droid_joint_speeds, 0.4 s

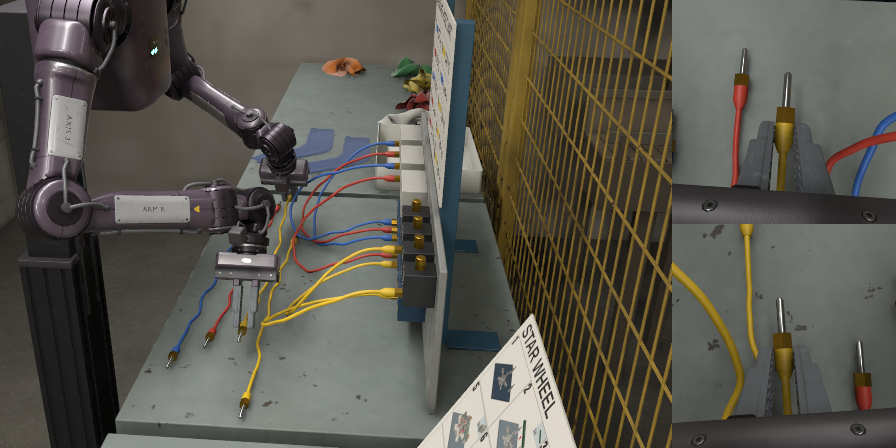R joints -5 35 -39 107 -2 -103 135, 330 -267 55, -1 -54 -84, -100 2 0, 14. L joints -7 40 -36 110 2 -97 124, 348 297 65, 6 53 -85, 100 -9 2, 14. Torso joints 925. Base. Camera 545 -1401 771, -4 91 -42, 100 6 2

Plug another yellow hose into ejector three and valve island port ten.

[-0.10, 0.12, 0.14, 0.47, -0.20, -0.16, -0.24, 1.00, -0.43, 0.08, 0.61, 0.85, -0.10, -0.10, -0.61, 1.00, 0.001, 0.000, 0.000, 0.000]
